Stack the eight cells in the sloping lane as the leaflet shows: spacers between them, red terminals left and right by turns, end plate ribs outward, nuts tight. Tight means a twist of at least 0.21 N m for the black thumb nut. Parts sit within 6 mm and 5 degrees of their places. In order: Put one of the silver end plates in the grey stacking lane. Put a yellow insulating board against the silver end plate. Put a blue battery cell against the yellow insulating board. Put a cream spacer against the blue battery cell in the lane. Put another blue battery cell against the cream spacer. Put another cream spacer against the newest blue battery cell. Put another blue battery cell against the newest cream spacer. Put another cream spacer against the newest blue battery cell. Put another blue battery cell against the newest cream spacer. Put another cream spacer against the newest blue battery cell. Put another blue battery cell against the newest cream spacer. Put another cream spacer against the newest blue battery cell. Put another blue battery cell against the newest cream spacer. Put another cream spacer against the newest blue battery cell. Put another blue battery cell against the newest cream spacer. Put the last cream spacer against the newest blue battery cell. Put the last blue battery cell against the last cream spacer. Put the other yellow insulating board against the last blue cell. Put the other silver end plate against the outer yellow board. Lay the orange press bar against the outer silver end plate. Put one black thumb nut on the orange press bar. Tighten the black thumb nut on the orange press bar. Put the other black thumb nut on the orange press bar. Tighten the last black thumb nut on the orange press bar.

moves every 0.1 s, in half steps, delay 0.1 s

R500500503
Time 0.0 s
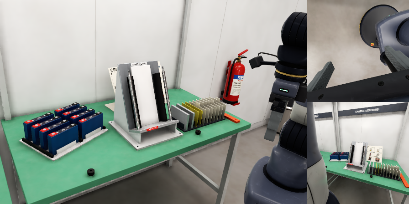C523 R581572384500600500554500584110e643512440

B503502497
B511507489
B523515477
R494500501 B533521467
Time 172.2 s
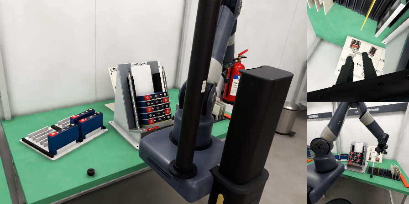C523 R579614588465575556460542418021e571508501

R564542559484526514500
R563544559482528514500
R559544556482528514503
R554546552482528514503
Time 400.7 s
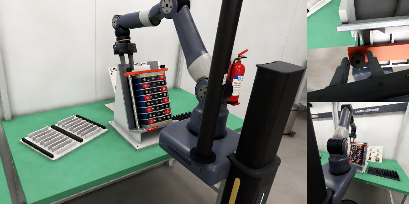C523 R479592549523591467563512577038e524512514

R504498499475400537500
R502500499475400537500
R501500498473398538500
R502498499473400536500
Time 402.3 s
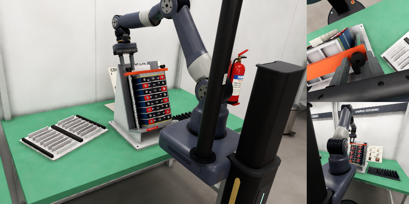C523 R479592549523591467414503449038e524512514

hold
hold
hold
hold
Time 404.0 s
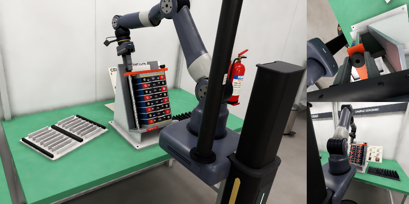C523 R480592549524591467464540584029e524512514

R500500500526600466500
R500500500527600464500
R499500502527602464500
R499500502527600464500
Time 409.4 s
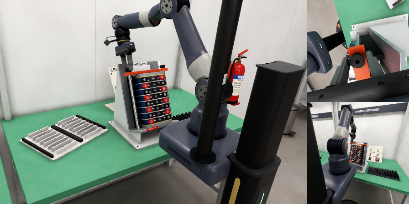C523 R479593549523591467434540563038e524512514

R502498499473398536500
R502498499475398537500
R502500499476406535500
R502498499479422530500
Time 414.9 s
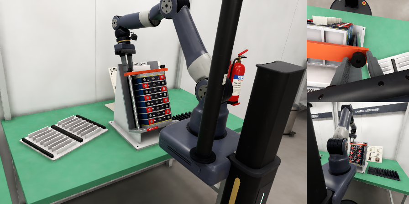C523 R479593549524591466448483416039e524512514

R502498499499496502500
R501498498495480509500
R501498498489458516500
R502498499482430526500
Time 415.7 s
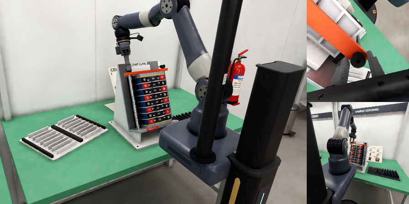C523 R479593549524591467517462409039e524512514

R502498501473398536500
R502498499473400536500
R502500499473398538500
R502498499475400537500
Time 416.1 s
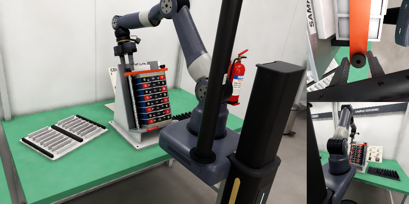C523 R479593549524591467582463457039e524512514

R502498499475400537500
R502498499475400537500
R502500501473400536500
R502500501473400536500
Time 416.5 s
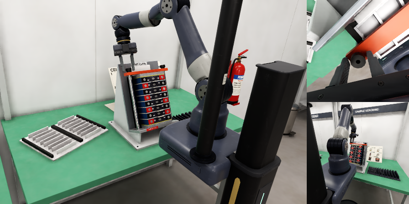C523 R479593549524591467594487531039e524512513

R502500501473398538500
R502498499475398539500
R502498499475402537500
R502498499475400537500
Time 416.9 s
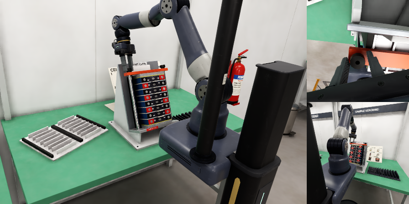C523 R479593549523591467546520587039e524512514

R502498499475398537500
R502498499475400537500
R502498499473398536500
R502500499473398536500
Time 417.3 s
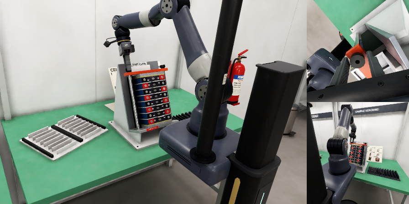C523 R479593549523591467469539587039e524512514

R502500499475400537500
R504498499475402537500
R504498499475398539500
R502498501473398538500
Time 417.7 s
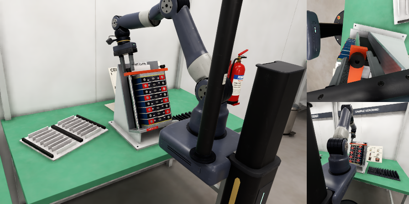C523 R479593549524591467412534532039e524512514

R502498501476404535500
R502500501480422528500
R502500499486444521500
R502500499492470512500
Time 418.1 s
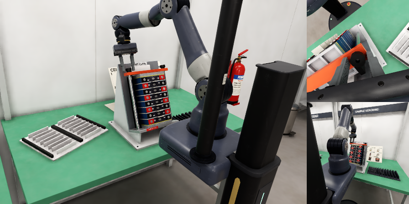C523 R479593549524591467408510462039e524512514

hold
R502498499500498500500
hold
R502498499500500500462
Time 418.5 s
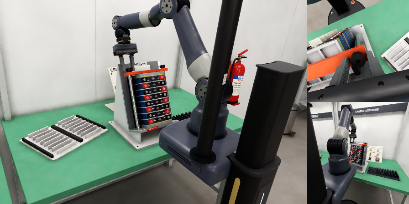C523 R479593549524591467414504449039e524512514

hold
hold
hold
hold
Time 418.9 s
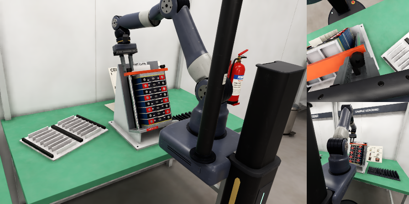C523 R479593549524591467414504449027e524512514

R502500501
R502500499500504500500
R502500499506522493500
R502500499511544484500
R502500499517568476500
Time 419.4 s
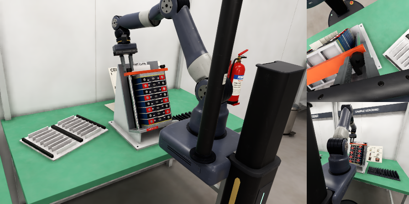C523 R479593549524591467409509459027e524512514

R502500499523588469500
R502500499526600466500
R502500499527600464500
R502500499527600464500
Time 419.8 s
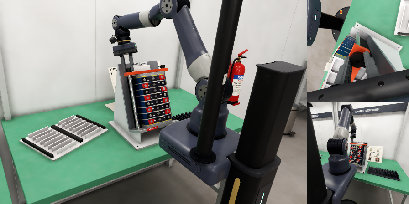C523 R479593549524591467409533526027e524512514

R501500498527600464500
R501500498527600464500
R500500500527600464500
R500500500527600464500
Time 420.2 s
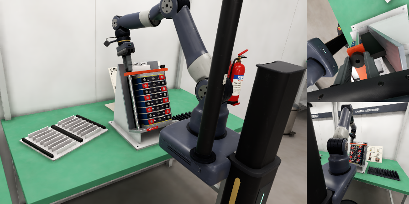C523 R480593549524591466463540584027e524512514

R500500500527602464500
R500500500527600464500
R500500500527600464500
R501500502527600464500
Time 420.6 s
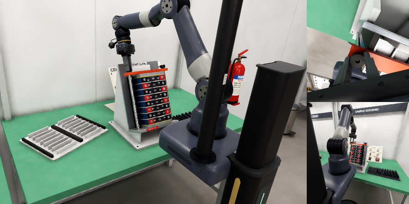C523 R480593548524591466541522589027e524512514

R501500502527600464500
R501500502527600464500
R501500502527602464500
R501500502527598464500
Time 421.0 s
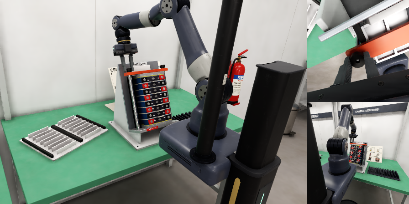C523 R479593548524591466592490537027e524512514

R501500502527602464500
R503500503527602462500
R503500503527602462500
R503500503527600464500
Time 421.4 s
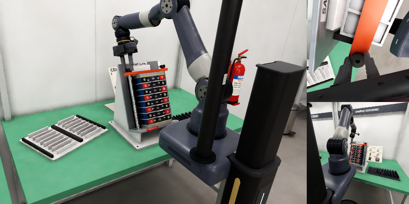C523 R479593548523591466585464462027e524512514

R503500503527602462500
R503500503527600462500
R503500503527600462500
R504498501527600464500
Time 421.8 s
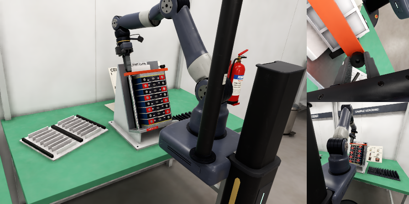C523 R479593548523591466524461411027e524512514

R504498501527598464500
R504498501521578470500
R504498501514558479500
R504498501508530488500
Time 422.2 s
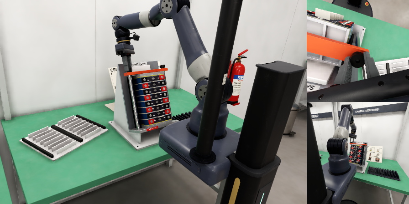C523 R479593549523591467457479412027e524512514

hold
R504498501500502500500
R504498501500500500500
hold
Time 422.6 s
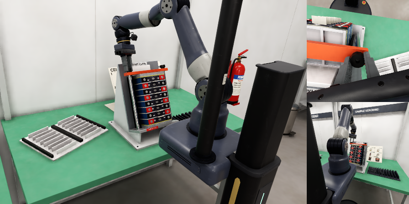C523 R479593549523591467448483416027e524512514

hold
R504498501500500500514
R504496501500500500511
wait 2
R502500499499496502500
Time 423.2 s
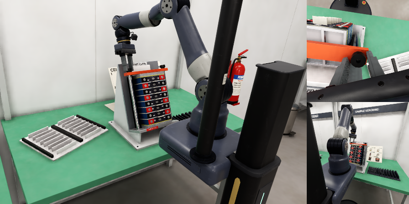C523 R479593549524591467448483416038e524512514

R502500499495478509500
R502498499489456516500
R502498499483432524500
R502498501477412531500
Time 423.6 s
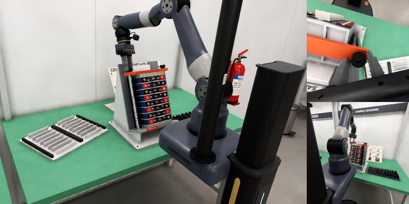C523 R479593549523591467463477410038e524512513

R502498499476404535500
R502500499475402537500
R502498499475402537500
R502498501473400536500
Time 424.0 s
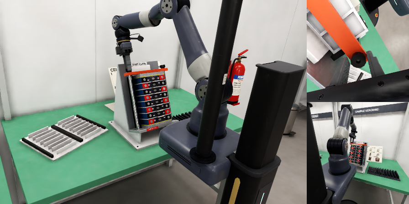C523 R479593549524591467535460415038e524512513

R502498501473402536500
R502500499473402536500
R502500499475400537500
R502500499475402537500
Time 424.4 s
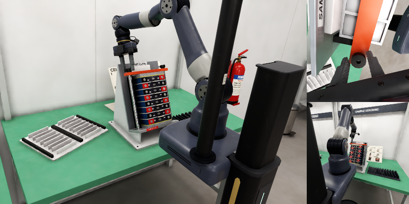C523 R479593549523591466590466472038e524512514

R502498499475400537500
R504498499475402537500
R502498499475402537500
R502498501475400537500
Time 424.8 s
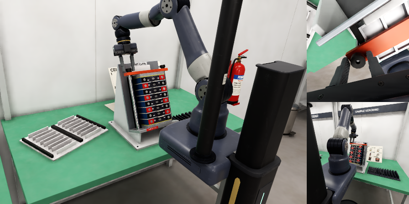C523 R479593549523591467589494545038e524512514

R502498501476402535500
R502500499476402535500
R502500499475402537500
R502498499473402536500
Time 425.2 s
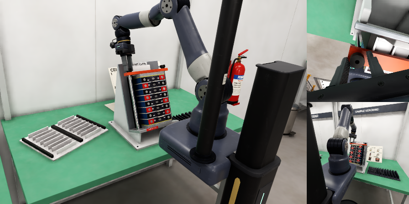C523 R479593549523591467533525591038e524512514

R502498499476402535500
R502500499475400537500
R502498499475400537500
R502498501475400537500
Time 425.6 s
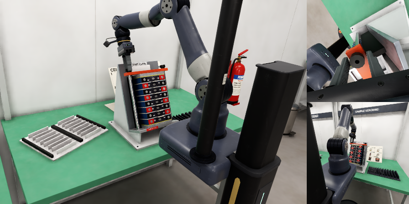C523 R479593549523591467457540581038e524512514

R502498501475400537500
R502500499476402535500
R502498499475402537500
R502498499476406535500
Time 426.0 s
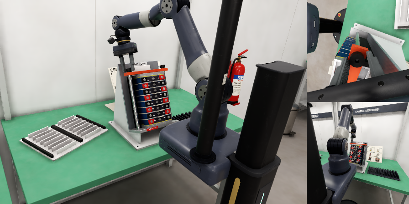C523 R479593549524591467407531520038e524512514

R502498499479422530500
R502500499486442521500
R502498499493470510500
R502498499497490503500
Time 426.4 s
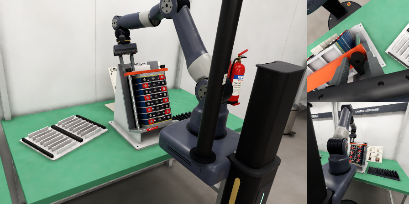C523 R479593549523591467408509461038e524512514

hold
hold
R502498499500500500462
hold
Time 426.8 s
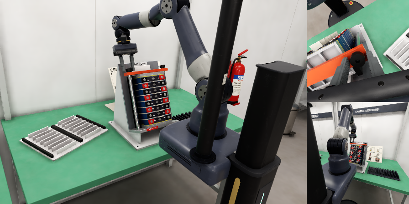C523 R479593549524591466410508457038e524512514

hold
hold
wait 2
R502500499502504501500
R502500499505518495500
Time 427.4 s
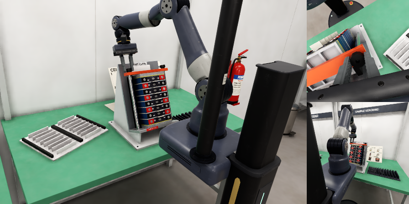C523 R479593549524591466410508457028e524512514

R502500499510534488500
R502500499514556481500
R502500499518572474500
R502500499520580472500
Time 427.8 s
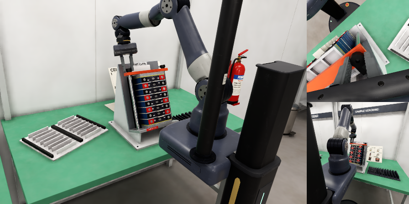C523 R479593549524591467404518481028e524512514

R502500499521582470500
R502500501521580470500
R502500501520580472500
R500500500520580472500
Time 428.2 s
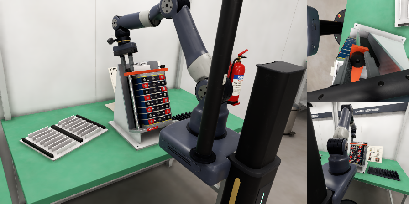C523 R480593549524591467416537541028e524512514

R500500500521582470500
R500500500521582470500
R500500500520580472500
R500500500523582471500
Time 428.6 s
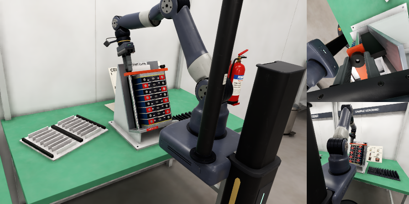C523 R480593549524591466464540584028e524512514

R499500502523580471500
R499500502520580472500
R501500502522580473500
R504500501523582471500
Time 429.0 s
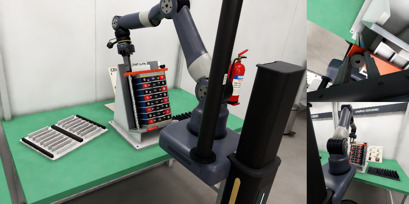C523 R479593548524591466526527593028e524512514

R504498501521578470500
R502498501517564476500
R502498501513548483500
R502498501507524491500
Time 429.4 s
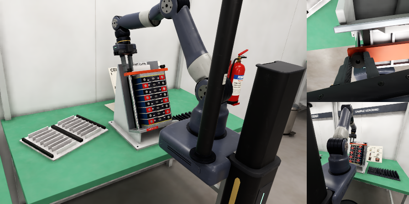C523 R479593549523591466575505566027e524512514

R502498501503508497500
hold
hold
R502498501506516493500
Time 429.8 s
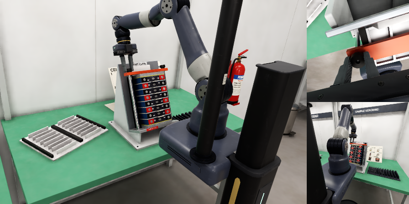C523 R479593549523591466582500558027e524512514

R502498501510534488500
R502498501514554479500
R502498501517566476500
R502498501516558480500
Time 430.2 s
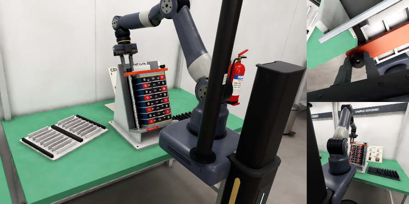C523 R479593549524591466592490537027e524512514

R502498501513544485500
R502498501507526491500
R502498501503510497500
hold
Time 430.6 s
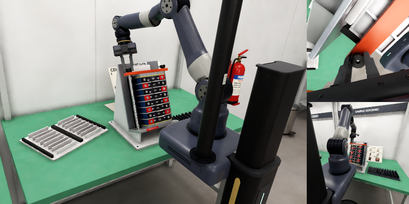C523 R479593549523591466597477505027e524512514

hold
R502498501503510497500
R502498499506518493500
R502498499507522491500
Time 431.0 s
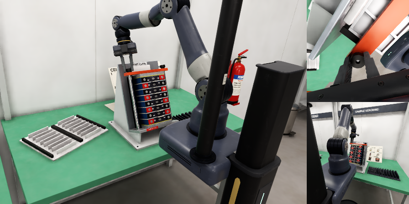C523 R479593549523591466597476502027e524512514

R502498499506520493500
R502498499504514495500
hold
hold
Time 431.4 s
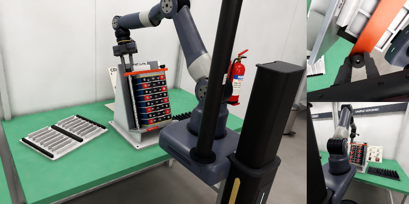C523 R479593549523591467595472490027e524512513

R502498501500502500517
hold
hold
R502500499
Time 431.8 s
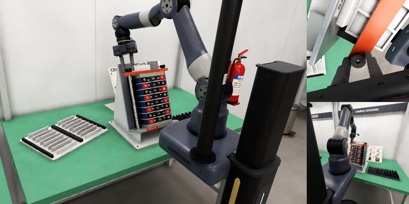C523 R479593549523591467595472489038e524512514

hold
hold
hold
R503498497504512495492
R503498497507522491460
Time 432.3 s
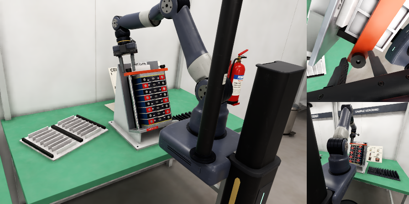C523 R479593549523591467595472489044e524512514

R502498499506518493460
R502498499502506499466
hold
hold
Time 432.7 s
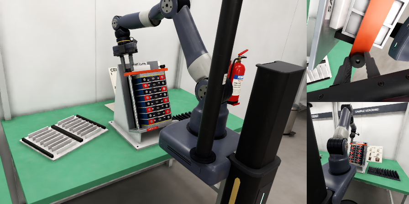C523 R479593548524591467592468478028e524512513

hold
R502498499503512497500
R502498499507524491500
R502498499510540486500
R502498499511550482500
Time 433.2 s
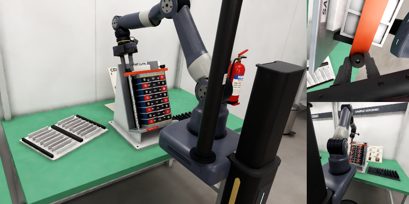C523 R479593548524591467588465467028e524512513

R502498499511544484500
R502498499508534488500
R502498499504520493500
hold
